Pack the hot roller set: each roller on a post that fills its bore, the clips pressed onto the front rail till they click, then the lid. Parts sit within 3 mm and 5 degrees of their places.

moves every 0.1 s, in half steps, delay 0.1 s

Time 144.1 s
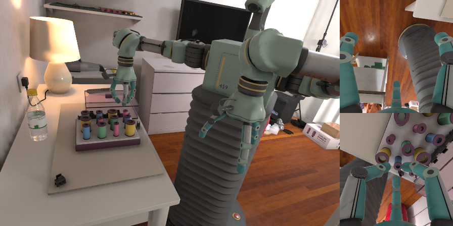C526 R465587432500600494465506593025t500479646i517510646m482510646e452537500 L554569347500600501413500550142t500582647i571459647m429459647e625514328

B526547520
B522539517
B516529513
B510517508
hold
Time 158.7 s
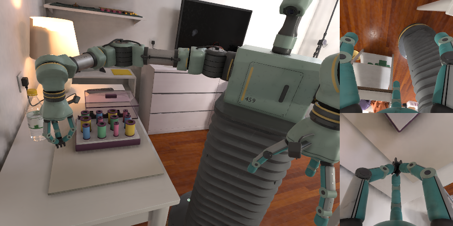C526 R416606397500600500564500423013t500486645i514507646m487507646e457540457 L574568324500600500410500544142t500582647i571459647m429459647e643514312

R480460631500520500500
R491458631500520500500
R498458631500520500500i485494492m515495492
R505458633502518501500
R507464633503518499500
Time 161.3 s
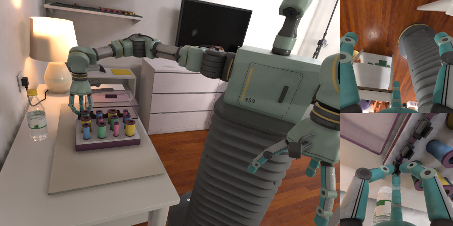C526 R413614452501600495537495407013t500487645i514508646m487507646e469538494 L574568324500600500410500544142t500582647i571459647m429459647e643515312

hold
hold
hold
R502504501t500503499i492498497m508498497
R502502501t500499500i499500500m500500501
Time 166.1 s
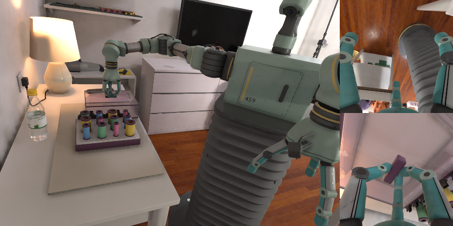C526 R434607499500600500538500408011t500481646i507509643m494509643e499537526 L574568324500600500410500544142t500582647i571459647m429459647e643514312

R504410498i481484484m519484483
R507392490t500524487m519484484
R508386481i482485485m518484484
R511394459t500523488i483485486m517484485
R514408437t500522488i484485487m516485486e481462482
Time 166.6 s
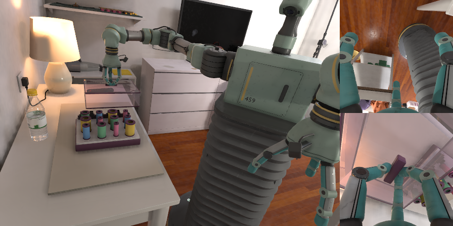C526 R434586497500600500538500407011t500481646i506509643m494509643e499527526 L574568324500600500410500544142t500582647i571459647m429459647e643514312

R519432411e471482478
R521454396t500522489m516485487
R523474390500502500500
R525488387
R525494384t500521489i485486488m515486488
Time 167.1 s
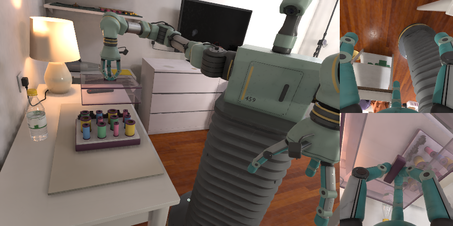C526 R438577475500600500538500407011t500481647i506509643m494509643e492525520 L574569324500600500410500544142t500582647i571459647m429459647e643514312

R525494384i486487489m514486488
R525496384t500520490m513487489
R525498387i487487490e439520440
R524502396e442526439
R520504410e450522445
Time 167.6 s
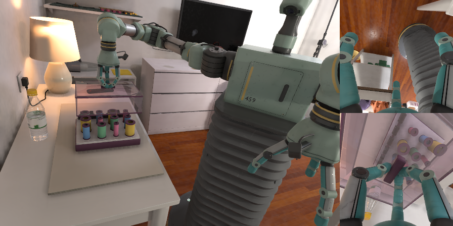C526 R443578451500600500537500407011t500481647i506509643m494509643e481528510 L574569324500600500410500544142t500582647i571459647m429459647e643514312

R515508435
R512512457
R509510480
hold
Rt500519490i488488490m512487490
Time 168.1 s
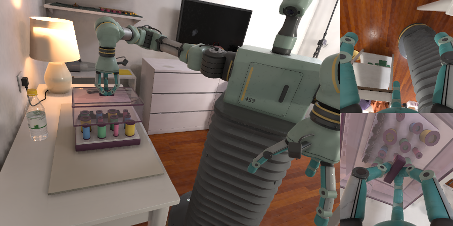C526 R444581441500600500537500407011t500481647i506509643m494509643e476530504 L574568324500600500410500544142t500582647i571459647m429459647e643514312

hold
hold
R503508499506500502500
R504522498511502502500
R504544498511502502500
R503556499
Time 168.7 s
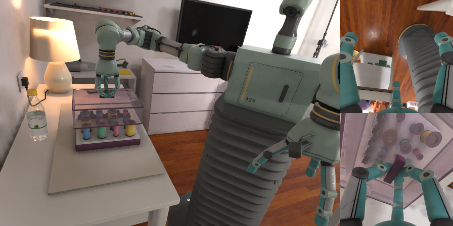C526 R444585441499600504537504407011t500480647i506509643m494509643e475530503 L574568324500600500410500544142t500582647i571459647m429459647e643514312

R503562502t500520490i487487490m513487489
R505558503
R503548502
R503538502
R502528501
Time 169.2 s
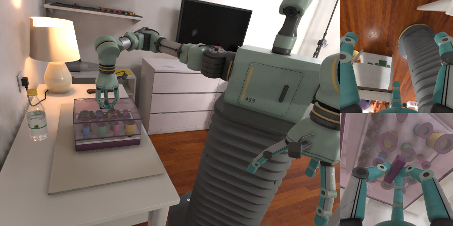C526 R445597441499600505537505407011t500481647i506509643m494509643e474532502 L574568324500600500410500544142t500582647i571459647m429459647e643514312

R502522501
R503518499
R504514501
R504508501
hold
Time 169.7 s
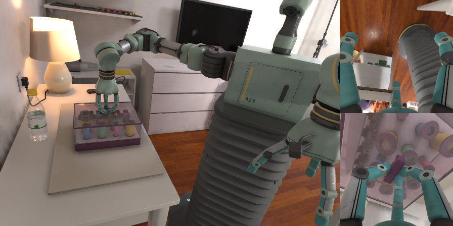C526 R444601441498600505536505407011t500480647i506509643m494509643e474532502 L574568324500600500410500544142t500582647i571459647m429459647e643514312

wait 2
Rt500510496i494494496m506493496
R503502502t500500501i499500500m500500501
R503500502t500499500i501501500m499501500
R503496502t500498500i502501500m498501500
R504486501t500497499i503501500m497501499
R509470501t500492499i510504501m489504501
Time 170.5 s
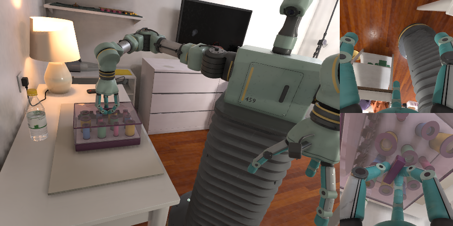C526 R444601441499600505537505407016t500478647i508510643m493510643e474532502 L574569324500600500410500544142t500582647i571459647m429459647e643514312

R524450504i514504502m485504502e506500509
R540434505t500497500i512503503m488503503e510500514
R559428506t500501500i508501502m493501502
R568432507m497500501
R563446506m498500501
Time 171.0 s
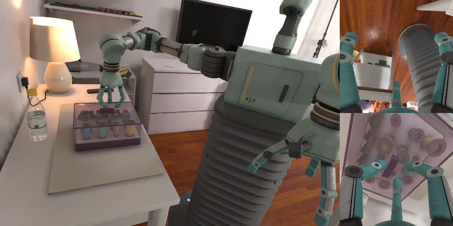C526 R451590442499600505536505407037t500472646i522514646m478514646e477531506 L574568324500600500410500544142t500582647i571459647m429459647e643514312

R552458506
R534474503
hold
hold
hold
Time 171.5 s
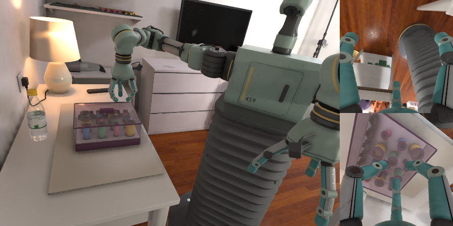C526 R459584442499600505536505407038t500472646i523514646m476514647e478530507 L574568324500600500410500544142t500582647i571459647m429459647e643514312

hold
hold
hold
hold
hold
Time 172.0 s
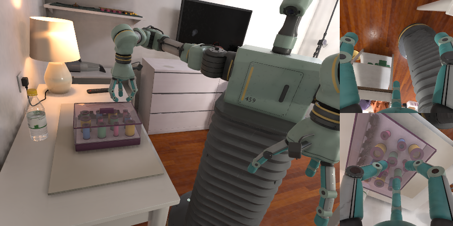C526 R459584442499600505536505407038t500472646i523514646m476514647e478530507 L574568324500600500410500544142t500582647i571459647m429459647e643514312

hold
hold
hold
hold
hold
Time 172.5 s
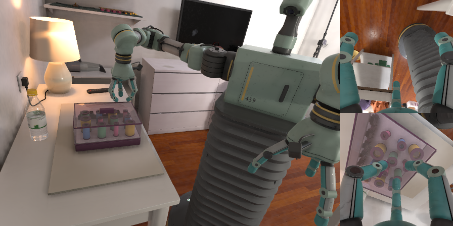C526 R459584442499600505536505407038t500472646i523514646m476514647e478530507 L574568324500600500410500544142t500582647i571459647m429459647e643514312

done
